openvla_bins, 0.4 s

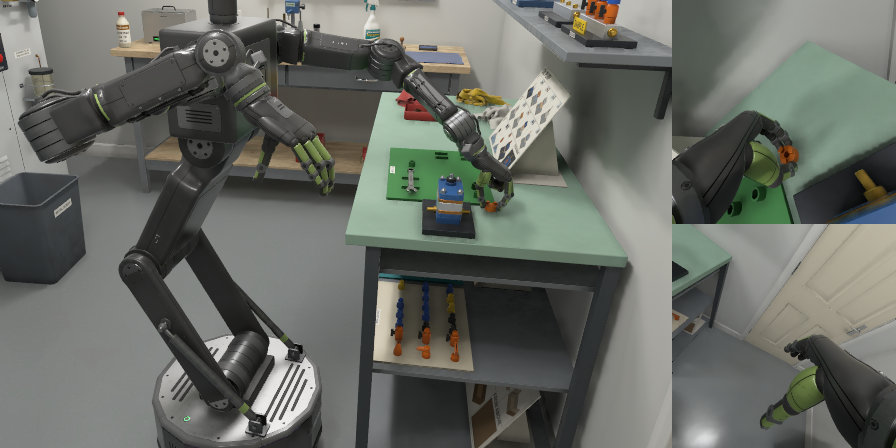R -70 -71 933, -2 90 43, 97 13 -23, 96, tips 15 -12 123, 21 106 124, 4 106 125, -13 107 122, -28 104 102. L 403 -52 1492, -2 89 45, -99 -8 12, 22, tips 16 -26 124, 23 -64 125, 6 -63 125, -10 -40 59, -21 -40 53. Base. Camera 1489, 2 -90 -44

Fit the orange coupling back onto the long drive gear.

128 128 128 128 128 128 255 128 128 128 128 128 128 128 128 128 128 128 128 128 128 128 124 82 104 128 127 127 19 128 128 128 128 128 128 128 128 128 128 127 127 128 127 127 128 128 128
